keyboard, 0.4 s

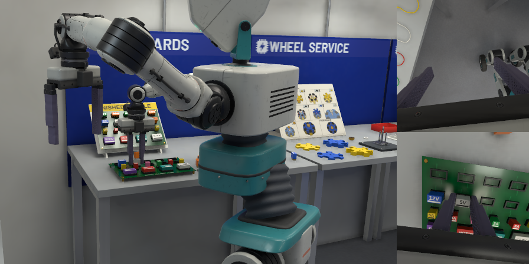R -220 492 1649, 0 100 -1, 91 0 42, 30. L -293 260 1085, 0 100 0, 54 0 84, 128. Base. Camera 529, 1 22 98, 100 -3 0

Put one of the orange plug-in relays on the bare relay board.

R> z9
